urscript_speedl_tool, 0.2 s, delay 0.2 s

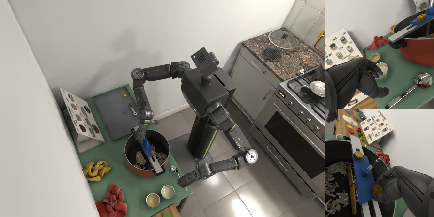R -50 1445 776, 0 100 0, -39 0 -92, 9, tips 6 23 105, 20 54 106, 6 37 59, -8 33 54, -18 33 49. L 220 1497 534, -11 97 21, 88 0 48, 35, tips 13 -15 105, 18 -63 105, 3 -63 105, -10 -64 102, -24 -66 92. Base. Camera 1620, 5 81 59, 100 -6 0

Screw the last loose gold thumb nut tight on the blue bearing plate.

speedl(in_tool([0.000, 0.000, 0.000, 0.00, 0.00, 0.00]), a=5) # right
rq_move(209) # right
set_thumb([-0.030, -0.069, 0.010]) # right
set_index([0.003, 0.068, 0.015]) # right
set_middle([0.000, 0.000, 0.000]) # right
set_ring([0.000, 0.000, 0.000]) # right
set_little([0.000, 0.000, 0.000]) # right
speedl(in_tool([0.000, 0.000, 0.000, 0.00, 0.00, 0.00]), a=5) # left
rq_move(142) # left
set_thumb([0.000, 0.000, 0.000]) # left
set_index([0.000, 0.000, 0.000]) # left
set_middle([0.000, 0.000, 0.000]) # left
set_ring([0.000, 0.000, 0.000]) # left
set_little([0.000, 0.000, 0.000]) # left
set_base([0.000, 0.000, 0.00])
